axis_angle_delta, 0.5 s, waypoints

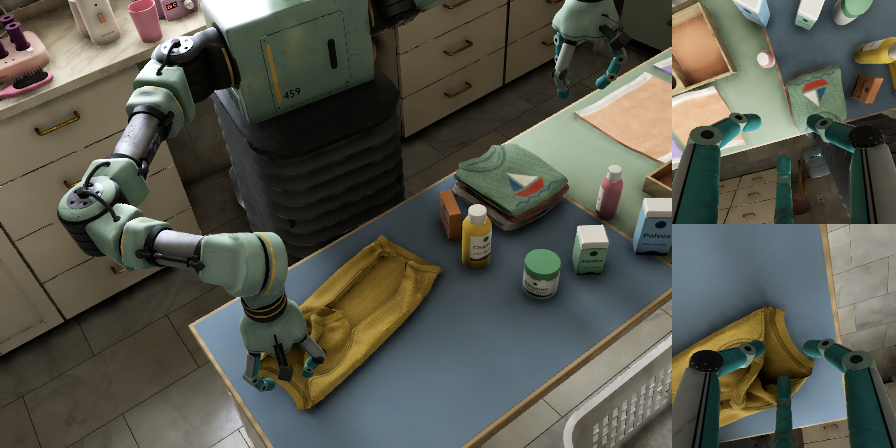R 562 -276 865, 0 0 -100, -63 -77 0, 50, tips 0 -33 146, 29 17 146, -29 16 146. L 439 342 1069, 0 0 -100, 34 -94 0, 60, tips 0 38 147, 33 -19 147, -33 -19 147. Base. Camera 1143 -354 1704, -68 23 -70, 43 89 -12

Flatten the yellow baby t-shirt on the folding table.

right position: 0.0 -0.1 -0.7; gripper: 5.0; thumb: 0.0 0.0 0.0; index: 0.0 0.0 0.0; middle: -0.1 0.0 0.0
left position: 0.0 0.0 0.0; gripper: 6.0; thumb: 0.0 0.0 0.0; index: 0.0 -0.1 0.0; middle: 0.0 0.0 0.0
